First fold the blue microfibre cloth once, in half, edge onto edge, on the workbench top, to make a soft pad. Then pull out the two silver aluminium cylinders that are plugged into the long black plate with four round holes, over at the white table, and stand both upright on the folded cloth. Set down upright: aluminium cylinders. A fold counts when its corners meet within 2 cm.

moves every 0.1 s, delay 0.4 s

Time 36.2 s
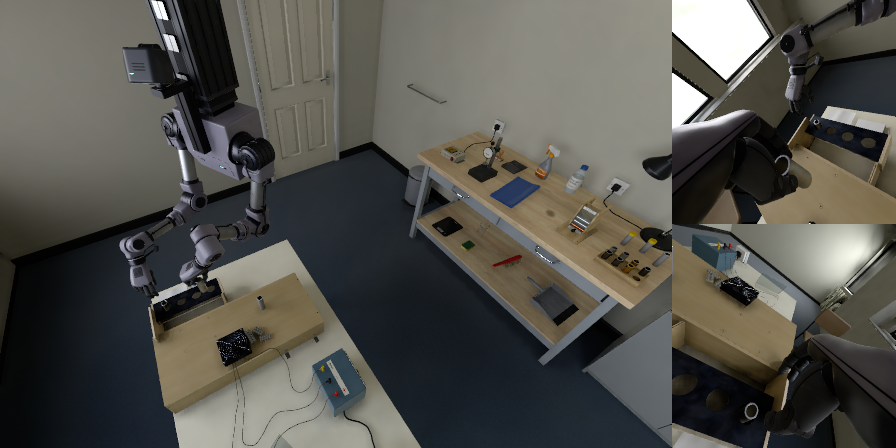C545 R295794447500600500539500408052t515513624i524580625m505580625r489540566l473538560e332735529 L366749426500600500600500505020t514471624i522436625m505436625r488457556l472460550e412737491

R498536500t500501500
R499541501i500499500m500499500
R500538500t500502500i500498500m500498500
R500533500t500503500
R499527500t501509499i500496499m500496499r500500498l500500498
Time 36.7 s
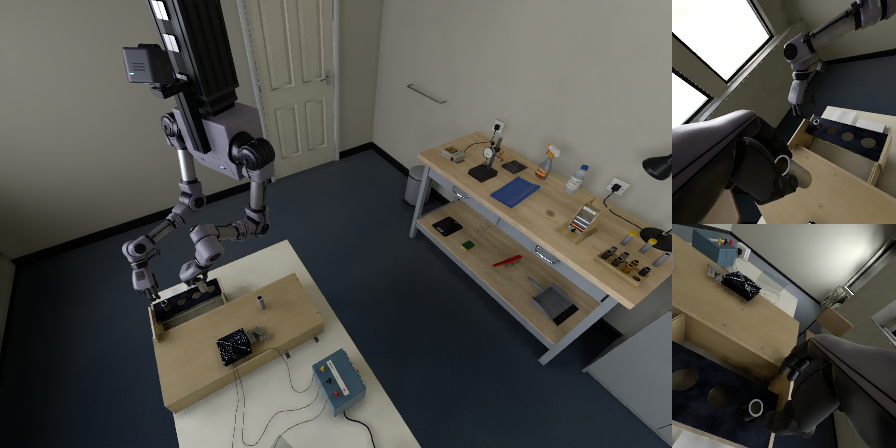C545 R294805446500600500539500408052t515514624i524580625m505580625r489540566l473538560e329734528 L366749426500600500600500505020t514471624i522436625m505436625r488457556l472460550e412737491

R500524501t500501500i500499500m500499500r500500501l500499500
R500521500r500500501l500500501
R500516500l500500501
R500510500
hold
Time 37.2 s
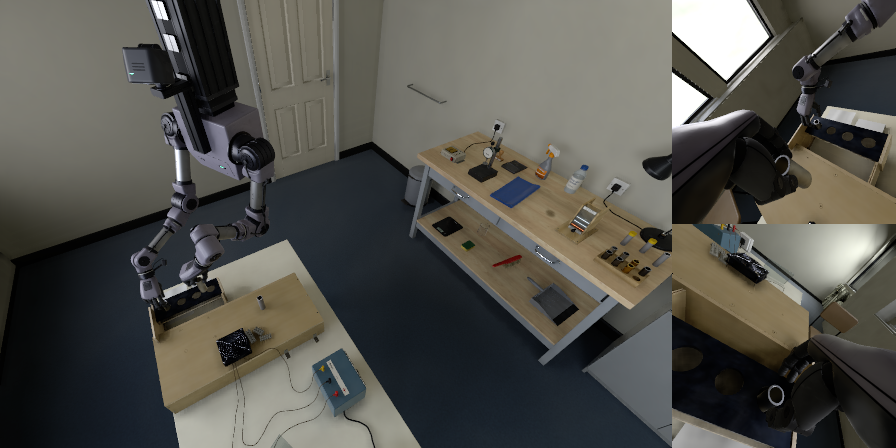C545 R294821447500600500539500408042t515520624i523577625m505576625r489540565l473537559e323732523 L366749426500600500600500505020t514471624i522436625m505436625r488457556l472460550e412737491

hold
hold
R500500500t500502500i500498500m500499500
Rt500506500i500495500m500495500
Rt500509500i499492500m500492500
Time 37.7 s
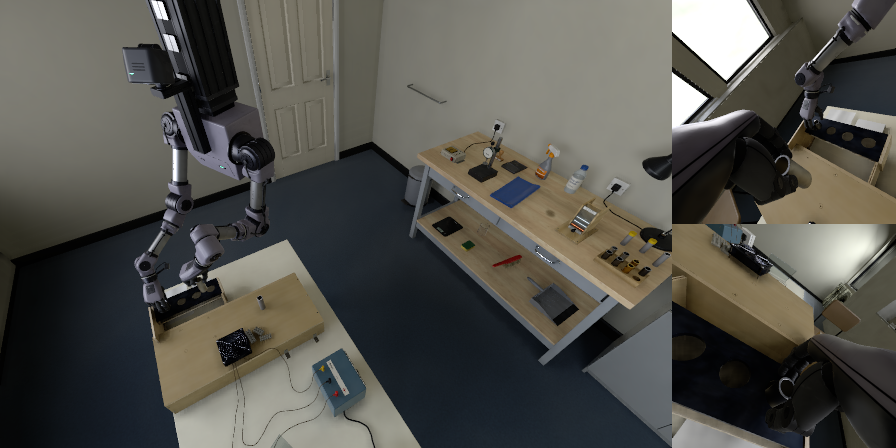C545 R294826447500600500539500408046t515516624i523578625m505577625r489540566l473537560e320730520 L366749426500600500600500505020t514471624i522436625m505436625r488457556l472460550e412737491

Rt500511500i499490500m500490500
Rt500511500i499489500m500489500
Rt500502500i500498500m500499500 Lt503479493
Rt501508497i500496498m500497498r500500498l500500498
Rt502517494i499493497m500493496r500500497
Rt502520493i499491497m500491496r500500497l500500497
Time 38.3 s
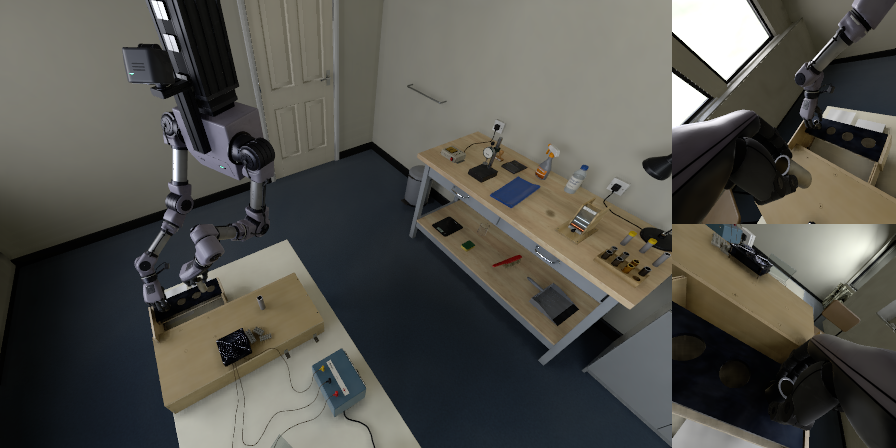C545 R294826447500600500539500408024t515528625i522567626m505566625r489540566l473537560e320730520 L366749426500600500600500505020t514471624i522436625m505436625r488457556l472460550e412737491

Rt501517495i499491498m500491497r500500497
Rt501517495i499490498r500500497l500500498
Rr500500497l500500498
Ri499490497m500491497r500500497l500500498
hold
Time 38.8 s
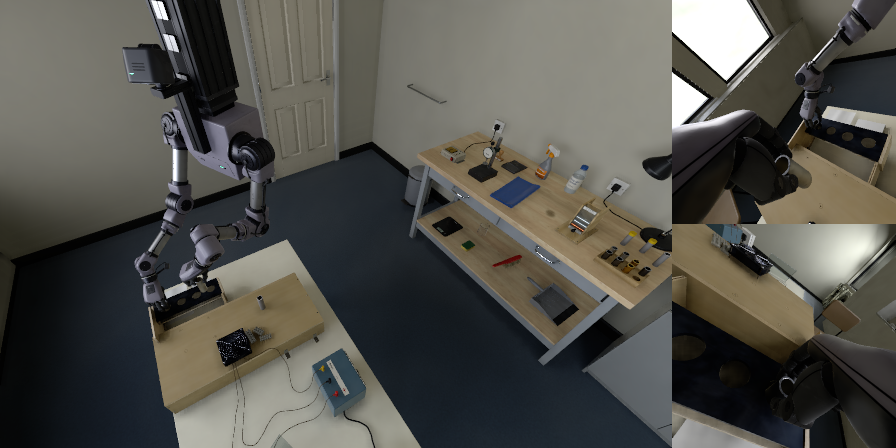C545 R294826447500600500539500408021t515530623i522566625m505566624r489540562l473537556e320730520 L366749426500600500600500505020t515471624i522436625m505436625r488457556l472460550e412737491

R500496500t502518494r500501497l500501498
R500491500
R501485500
R500479500r500501499l500501498
R500474501
